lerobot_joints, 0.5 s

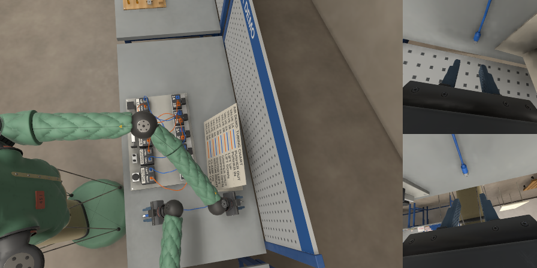R joints 57 58 -86 121 106 -89 75, 444 -225 939, -68 18 -71, -25 -97 0, 40. L joints 84 -12 -118 60 46 -49 -93, 919 -360 935, 68 -17 -71, 26 97 1, 40. Torso joints 827. Base. Camera 620 -321 2295, 18 27 -95, 92 -39 6
{"right_j1.pos": 57.5, "right_j2.pos": 58.1, "right_j3.pos": -86.1, "right_j4.pos": 120.7, "right_j5.pos": 106.3, "right_j6.pos": -89.3, "right_j7.pos": 74.8, "right_grip.pos": 37, "left_j1.pos": 83.9, "left_j2.pos": -12.0, "left_j3.pos": -117.7, "left_j4.pos": 59.9, "left_j5.pos": 46.5, "left_j6.pos": -49.2, "left_j7.pos": -93.4, "left_grip.pos": 37, "t1.pos": 827.5, "forward.pos": 0.0, "left.pos": 0.0, "turn_left.pos": 0.0}

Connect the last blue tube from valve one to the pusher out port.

{"right_j1.pos": 56.3, "right_j2.pos": 57.8, "right_j3.pos": -86.7, "right_j4.pos": 119.2, "right_j5.pos": 105.8, "right_j6.pos": -88.7, "right_j7.pos": 73.4, "right_grip.pos": 37, "left_j1.pos": 81.8, "left_j2.pos": -12.0, "left_j3.pos": -117.5, "left_j4.pos": 58.3, "left_j5.pos": 43.2, "left_j6.pos": -48.4, "left_j7.pos": -93.0, "left_grip.pos": 37, "t1.pos": 827.9, "forward.pos": 0.0, "left.pos": -0.1, "turn_left.pos": 0.0}
